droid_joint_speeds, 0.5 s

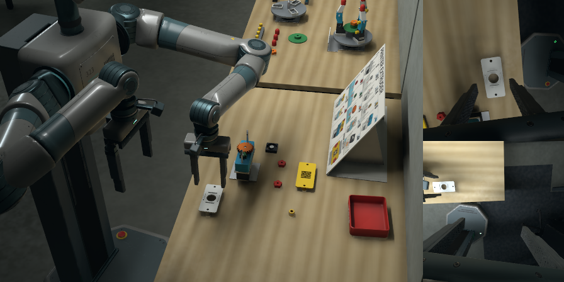R joints 114 63 -83 131 -62 103 -108, 396 -301 363, 0 0 -100, 0 -100 0, 128. L joints 78 15 -89 114 78 -93 20, 462 -14 92, 1 0 -100, -98 -19 -1, 71. Torso joints 764. Base. Camera 1051 -1222 1333, -34 70 -63, 92 40 -5

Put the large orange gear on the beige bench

[0.00, 0.00, 0.00, 0.00, 0.00, 0.00, 0.00, 0.00, 0.15, 0.34, 0.17, 0.15, 0.24, -0.10, -0.19, 0.44, 0.000, 0.000, 0.000, 0.000]
